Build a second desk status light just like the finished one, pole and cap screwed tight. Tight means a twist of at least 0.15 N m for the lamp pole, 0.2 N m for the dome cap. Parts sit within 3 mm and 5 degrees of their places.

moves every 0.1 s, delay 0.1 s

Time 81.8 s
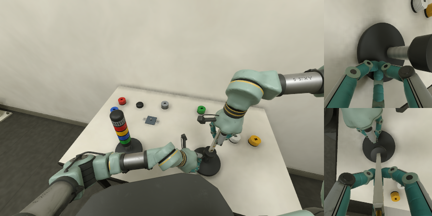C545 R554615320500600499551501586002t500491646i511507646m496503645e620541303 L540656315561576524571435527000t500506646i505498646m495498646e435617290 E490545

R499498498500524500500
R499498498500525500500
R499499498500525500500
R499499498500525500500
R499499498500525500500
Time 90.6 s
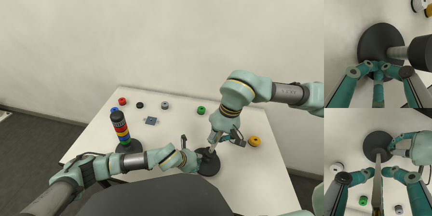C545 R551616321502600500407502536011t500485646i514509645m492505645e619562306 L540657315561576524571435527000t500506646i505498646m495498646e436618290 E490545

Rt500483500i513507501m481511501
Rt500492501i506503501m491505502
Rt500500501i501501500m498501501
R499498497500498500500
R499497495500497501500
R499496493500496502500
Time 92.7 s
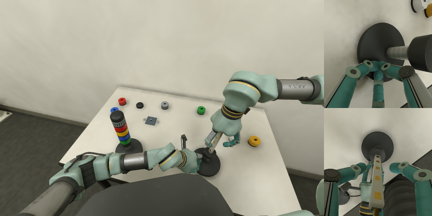C545 R552615318500600500511500401049t500468647i528516646m472516646e620551304 L540657315561576524571435527000t500506646i505498646m495498646e436618290 E490545

R500499499500432500500
R500499499500432500500
R499498499500432500500
R499499499500433500500e498488500
R499499499500433500500
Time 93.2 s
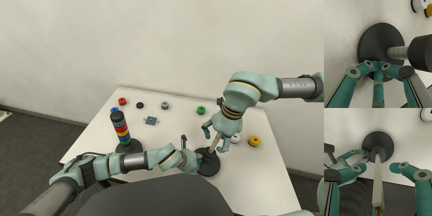C545 R553615319500600500590500457049t500468647i528516646m472516646e620548304 L540657315561576524571435527000t500506646i505498646m495498646e436618290 E490545

R500499500500433500500
R500497500500432500500
R499498500500432500500
R499499499500432500500
R499499498500432500500e496488501
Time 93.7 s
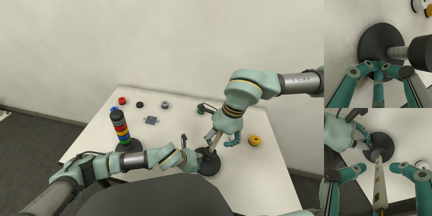C545 R552614319500600500585500552049t500468647i528516646m472516646e619542304 L540656315561576524571435527000t500506646i505498646m495498646e436617290 E490545

R499499499500432500500
R499498499500434500500
R499499500500444500500
R500498499500456500500
R501499496500471500500
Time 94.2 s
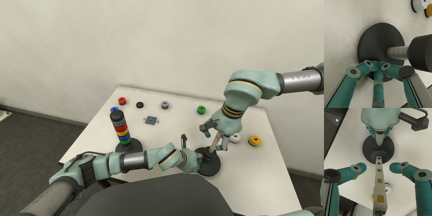C545 R552614319500600500505500600049t500468647i528516646m472516646e618538304 L540656315561576524571435527000t500506646i505498646m495498646e436617290 E490545

R502499493500482500500
hold
hold
hold
R499499499500500499500
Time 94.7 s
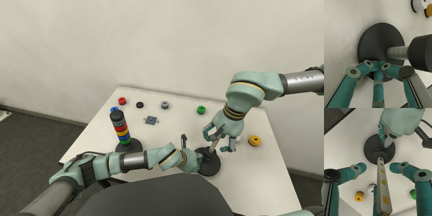C545 R552614318500600500477500597049t500468647i528516646m472516646e619537303 L540656315561576524571435527000t500506646i505498646m495498646e436617290 E490545

hold
hold
R500499500t500504500i497498500m503498500
R501499501t500505500i496498500m504498500
Rt500505500i496498500m504498500
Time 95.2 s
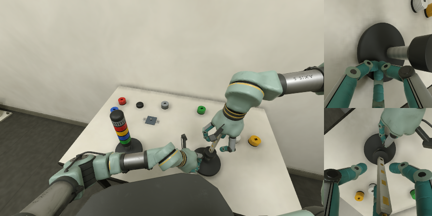C545 R552614318501600500477500597045t500470647i526515646m473516646e618537303 L540656315561576524571435527000t500506646i505498646m495498646e436617290 E490545

Rt500505500i496498500m504498500
Rt500505500i496497500m504498500
Rt500505500i496497500m504498500
Rt500505500i496497500m504498500
Rt500505500i496498500m504498500
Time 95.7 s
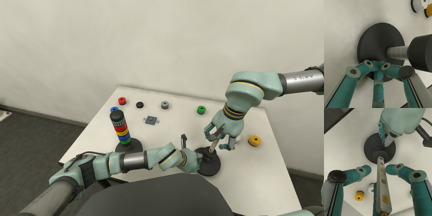C545 R553614318501600500477500597031t500478647i521512647m479512646e619537303 L540656315561576524571435527000t500506646i505498646m495498646e436617290 E490545

Rt500505500i496498500m504497500
Rt500505500i496498500m504497500
Rt500505500i496498500m504497500
Rt500505500i496498500m504498500
Rt500505500i496497500m504498500
